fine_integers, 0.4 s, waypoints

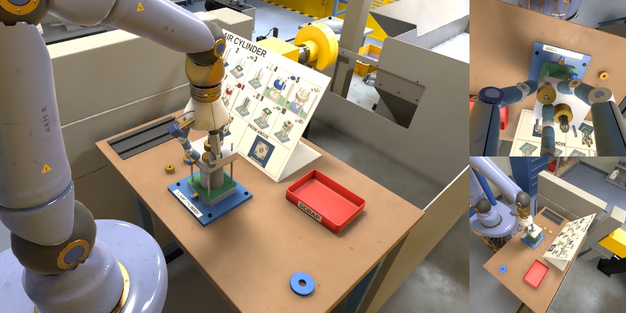R 395 32 164, 0 0 -100, 38 93 0, 33, tips 0 -25 146, 21 12 146, -21 13 146. Base. Camera 1 -407 646, 57 52 -64, 69 -72 3
39493,3206,16392,-6062,-30798,-5,3291,0,-2513,14622,2062,1172,14591,-2092,1277,14596,0,0,0

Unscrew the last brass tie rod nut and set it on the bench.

39560,3153,16365,-16146,-26926,-11,3546,0,-2613,14622,2209,1315,14609,-2153,1298,14594,38,37,0
